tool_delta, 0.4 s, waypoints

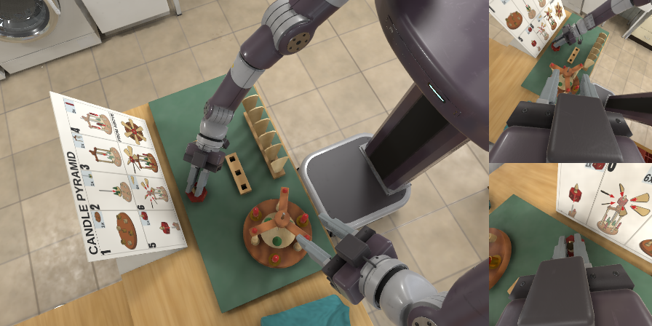R -169 874 248, -34 54 -77, -92 0 40, 16. L 99 573 85, -51 65 57, 74 0 67, 43. Camera 932, -4 94 35, 100 4 0

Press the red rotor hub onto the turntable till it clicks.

R533483480499500501485 L500500500
